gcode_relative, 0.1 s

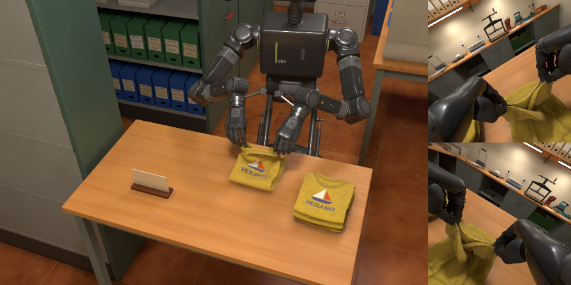R 590 -132 124, 21 20 -96, 98 -6 20, 0, tips 13 44 123, 21 52 126, 3 52 126, -13 47 122, -27 49 109. L 614 -1 127, 14 -25 -96, -95 25 -20, 0, tips 16 -38 125, 22 -49 125, 4 -49 125, -12 -46 121, -28 -49 109. Base. Camera 1939 108 1260, -75 -20 -64, -22 98 -5

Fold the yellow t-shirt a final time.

T1 G91 G1 X-0.3 Y0.1 Z-2.5 A0.0 B-0.4 C0.0 S0.0
T2 G91 G1 X-0.4 Y-0.1 Z-2.5 A0.0 B-0.4 C0.0 S0.0
